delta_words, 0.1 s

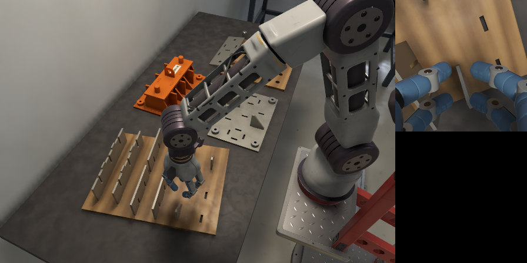R -42 722 425, 1 100 1, 83 0 -56, 18, tips 19 -17 146, 18 17 146, -18 17 146, -18 -17 146. Base. Camera 840, 0 75 66, 100 0 0

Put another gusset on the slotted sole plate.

R left 6 down 1 near 15 ccw 10 open 1t500500500i500500500m500500500r500499500 B500500500
